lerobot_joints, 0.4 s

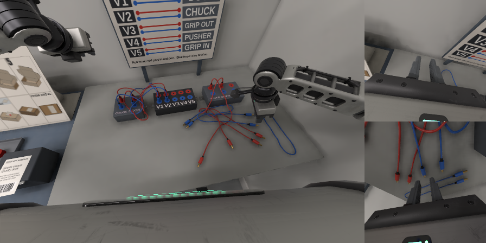R joints 57 60 -70 116 62 -106 152, 369 -323 62, -5 -34 -94, 98 -17 0, 23. L joints 99 64 -97 114 48 -67 -110, 555 300 240, 75 13 -64, 17 -98 0, 23. Torso joints 424. Base. Head -3 57. Camera 110 -4 463, 54 -3 -84, -6 -100 0
{"right_j1.pos": 57.0, "right_j2.pos": 60.1, "right_j3.pos": -70.3, "right_j4.pos": 115.6, "right_j5.pos": 62.1, "right_j6.pos": -106.0, "right_j7.pos": 151.7, "right_grip.pos": 21, "left_j1.pos": 98.7, "left_j2.pos": 63.8, "left_j3.pos": -97.1, "left_j4.pos": 114.1, "left_j5.pos": 47.8, "left_j6.pos": -66.9, "left_j7.pos": -109.7, "left_grip.pos": 21, "t1.pos": 423.5, "forward.pos": 0.0, "left.pos": 0.0, "turn_left.pos": 0.0, "pan.pos": -3.4, "tilt.pos": 57.3}

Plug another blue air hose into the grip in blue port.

{"right_j1.pos": 55.7, "right_j2.pos": 59.4, "right_j3.pos": -73.6, "right_j4.pos": 112.9, "right_j5.pos": 60.6, "right_j6.pos": -101.4, "right_j7.pos": 153.8, "right_grip.pos": 21, "left_j1.pos": 98.9, "left_j2.pos": 63.8, "left_j3.pos": -97.0, "left_j4.pos": 114.1, "left_j5.pos": 48.0, "left_j6.pos": -67.0, "left_j7.pos": -109.8, "left_grip.pos": 21, "t1.pos": 422.1, "forward.pos": -0.1, "left.pos": 0.0, "turn_left.pos": 0.0, "pan.pos": -3.3, "tilt.pos": 57.2}
